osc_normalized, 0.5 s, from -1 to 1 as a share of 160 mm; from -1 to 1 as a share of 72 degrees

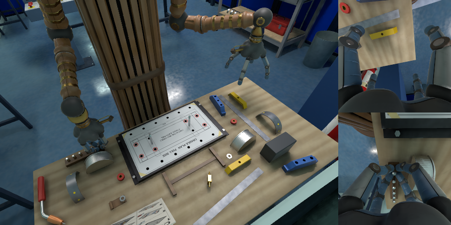R 221 -354 40, 0 0 -100, 70 -72 0, 13, tips 0 -15 179, 18 0 179, 0 18 179, -18 0 179. L 282 520 174, 0 0 -100, -87 -50 0, 195, tips 0 110 179, 110 0 179, 0 -110 179, -110 0 179. Base. Camera 839 -232 813, -60 28 -75, 48 87 -6

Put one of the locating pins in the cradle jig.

[-0.006, 0.002, 0.060, 0.000, 0.000, 0.000, 1.00, 0.000, 0.021, -0.010, -0.052, 0.000, -0.011, 0.000, -0.035, -0.015, 0.030, 0.000, -0.015, 0.000, 0.000, 0.000, 0.000, 0.000, 0.000, -1.00, 0.000, 0.000, 0.000, 0.000, 0.000, 0.000, 0.000, 0.000, 0.000, 0.000, 0.000, 0.000, 0.000, 0.000, 0.000]
